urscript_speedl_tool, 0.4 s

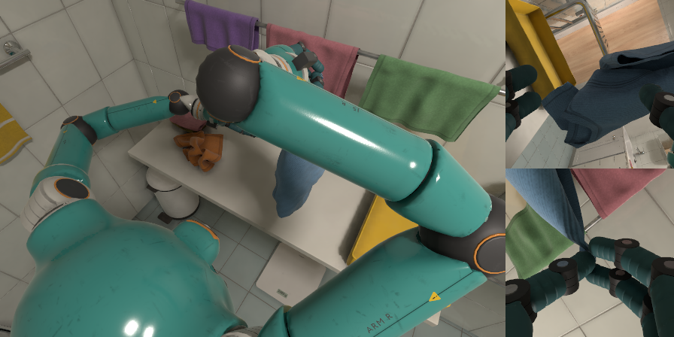R 94 284 412, 51 46 73, -50 -53 68, 0, tips 0 -4 142, 12 7 145, -12 3 144. L -5 543 564, 93 4 -37, -14 -88 -45, 78, tips 0 48 146, 12 -48 147, -12 -47 147. Base. Camera 1667, -2 79 61, 100 2 0

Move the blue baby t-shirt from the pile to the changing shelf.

speedl(in_tool([0.000, 0.000, 0.000, 0.00, 0.00, 0.00]), a=5) # right
rq_move(255) # right
set_thumb([0.000, 0.000, 0.000]) # right
set_index([0.000, 0.000, 0.000]) # right
set_middle([0.000, 0.000, 0.000]) # right
speedl(in_tool([0.003, 0.015, 0.024, -0.12, -0.08, 0.68]), a=5) # left
rq_move(125) # left
set_thumb([0.000, -0.014, 0.000]) # left
set_index([0.000, 0.016, -0.001]) # left
set_middle([0.000, 0.014, 0.000]) # left
set_base([0.000, 0.000, 0.000])
